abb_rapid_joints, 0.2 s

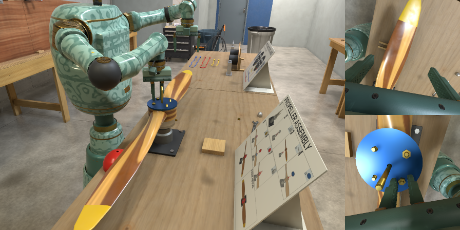R joints 78 43 -78 127 -140 121 110, 352 -155 1054, 0 0 -100, -93 -36 0, 21. L joints 103 59 -84 119 -122 124 115, 390 259 1169, 0 0 -100, 99 13 0, 110. Torso joints 410. Base. Camera 637 -1046 1433, -22 87 -44, 97 24 0
T_ROB_R: MoveAbsJ [78.0,43.0,-77.9,127.3,-140.5,121.1,109.7], vmax, fine, tool0;
T_ROB_R: g_MoveTo 21.1;
T_ROB_L: MoveAbsJ [103.2,58.8,-84.0,119.0,-122.3,124.1,115.3], vmax, fine, tool0;
T_ROB_L: g_MoveTo 110.0;
Set_torso [410.0];
Set_base [0.0,0.0,0.0];

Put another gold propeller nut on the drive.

T_ROB_R: MoveAbsJ [78.1,43.0,-77.9,127.1,-140.4,121.2,109.6], vmax, fine, tool0;
T_ROB_R: g_MoveTo 27.1;
Set_base [0.1,0.0,0.0];
